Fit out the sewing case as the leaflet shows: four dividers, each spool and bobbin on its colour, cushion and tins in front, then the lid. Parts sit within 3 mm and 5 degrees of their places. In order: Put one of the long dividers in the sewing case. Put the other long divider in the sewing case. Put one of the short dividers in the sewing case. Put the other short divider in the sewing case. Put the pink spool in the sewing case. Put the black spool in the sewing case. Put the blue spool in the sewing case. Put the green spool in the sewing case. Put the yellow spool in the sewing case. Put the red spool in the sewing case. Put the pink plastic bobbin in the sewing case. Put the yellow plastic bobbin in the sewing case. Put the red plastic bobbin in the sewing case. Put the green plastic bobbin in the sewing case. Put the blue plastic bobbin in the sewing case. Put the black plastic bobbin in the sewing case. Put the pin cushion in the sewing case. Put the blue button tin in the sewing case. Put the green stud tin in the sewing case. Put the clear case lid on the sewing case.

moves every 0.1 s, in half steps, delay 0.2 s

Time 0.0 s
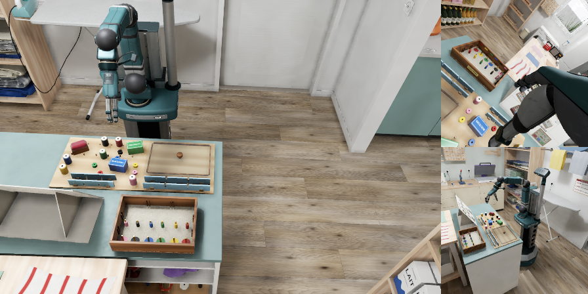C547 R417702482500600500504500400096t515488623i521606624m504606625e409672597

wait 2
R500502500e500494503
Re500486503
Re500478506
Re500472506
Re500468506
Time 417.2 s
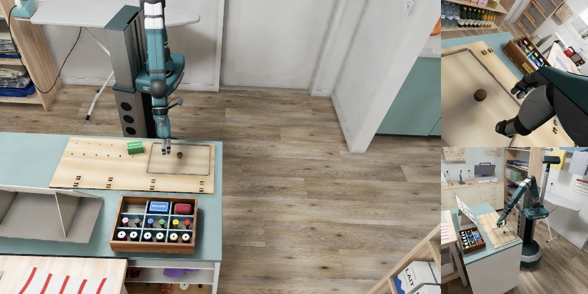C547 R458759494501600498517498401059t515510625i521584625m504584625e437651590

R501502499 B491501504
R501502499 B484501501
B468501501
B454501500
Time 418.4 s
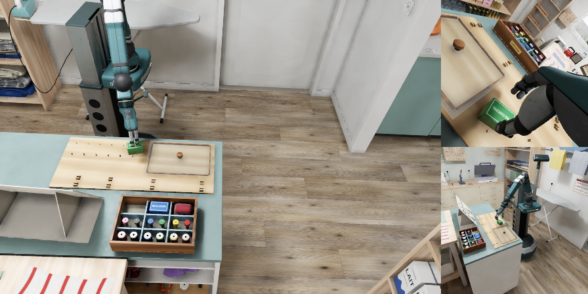C547 R422759501501600498521498402059t515510625i521584625m504584625e397651596

hold
hold
hold
hold
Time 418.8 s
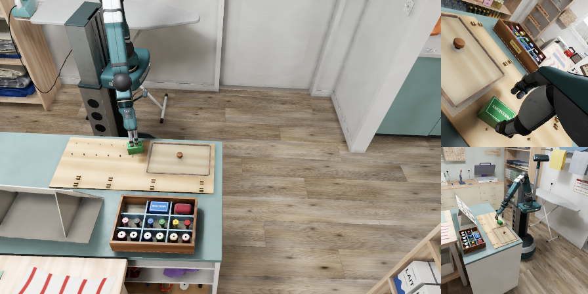C547 R422759501501600498522498402059t515510625i521584625m504584625e397651596

R500506500 B500500500
R499514499
R500526500
R500532500
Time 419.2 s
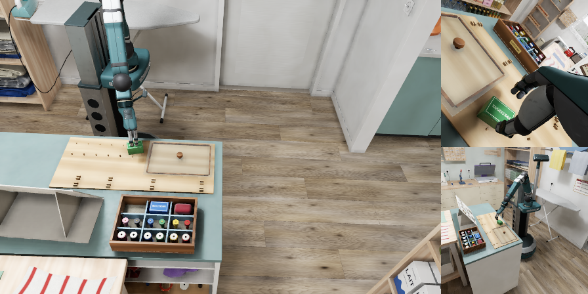C547 R422760501501600498522498402059t515510625i521584625m504584625e398651595

R501534499
R500532497
R499524499
R500514500
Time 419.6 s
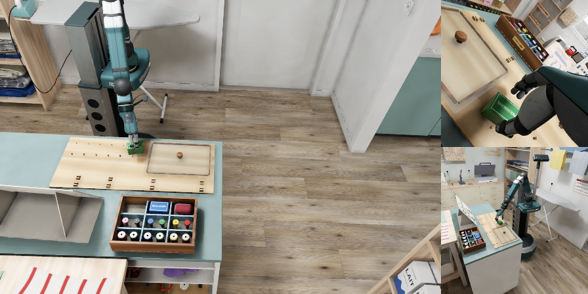C547 R422767501500600498522498402059t515510625i521584625m504584625e399653590

R500506500
hold
hold
hold
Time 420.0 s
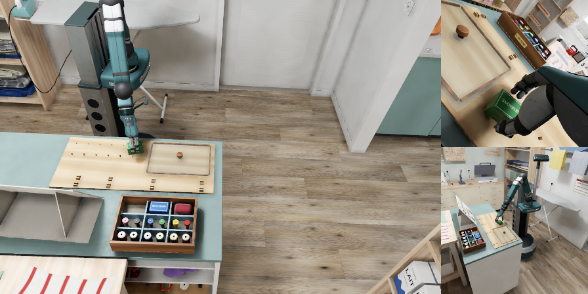C547 R422769501500600498522498402059t515510625i521584625m504584625e399654589

hold
hold
R499500501
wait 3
Rt500504500i500495500m500495500
hold
Rt500505500i500495500m500495500
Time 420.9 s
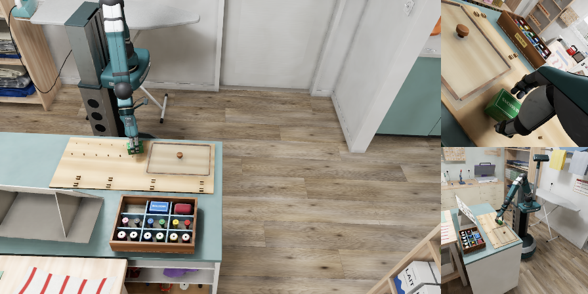C547 R422769501500600498522498402058t515510625i521583625m504584625e399654589

Rt500504500i500495500m500495500
Rt500504500i500495500m500495500
Rt500504500i500495500m500495500
Rt500504500i500495500m500495500
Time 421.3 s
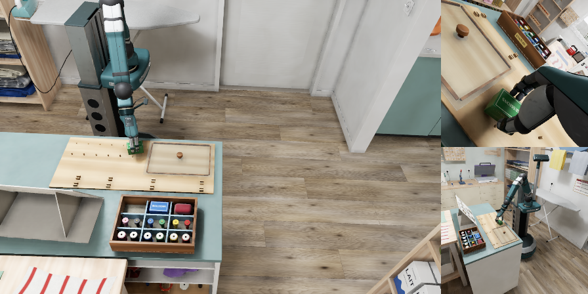C547 R422769501500600498522498402046t515515625i521576625m504577625e399654589

Rt500505500i500495500m500495500
Rt500505500i500498500m500498500
Rt500504499i500498499
Rt500508498i500495499m500498499
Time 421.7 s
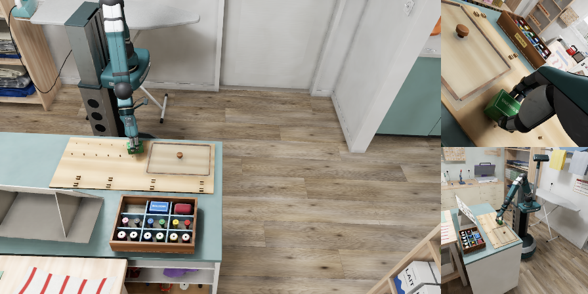C547 R422769501500600498522498402039t515518625i521572626m504573626e399654589

Rt501513497i500491498m500496498
Rm500495498
Rt501513498i500491498
Rm500495499
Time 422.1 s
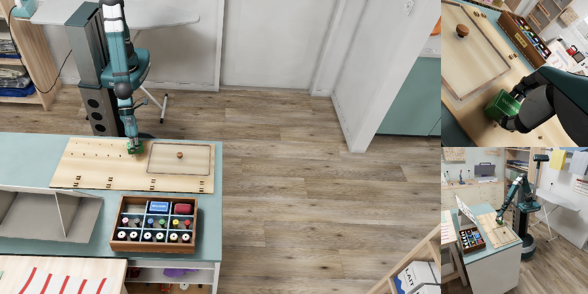C547 R422770501500600498522498402038t515520624i521572625m504573625e399654589

hold
hold
R500490500
R500478500
